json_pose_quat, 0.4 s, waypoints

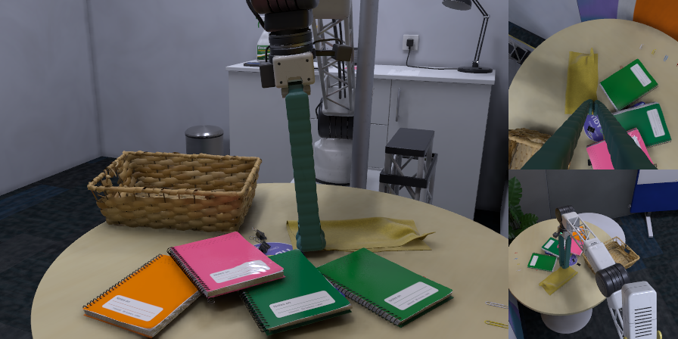R -155 995 772, -9 -11 -99, -37 93 -7, 0. Camera -399 1765 1146, 39 -87 -31, -91 -41 0
{"arm": {"position": [-0.155, 0.995, 0.772], "rotation": [0.053, 0.187, -0.980, 0.045], "gripper": 0.000}}

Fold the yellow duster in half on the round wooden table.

{"arm": {"position": [-0.150, 0.991, 0.786], "rotation": [0.053, 0.187, -0.980, 0.044]}}
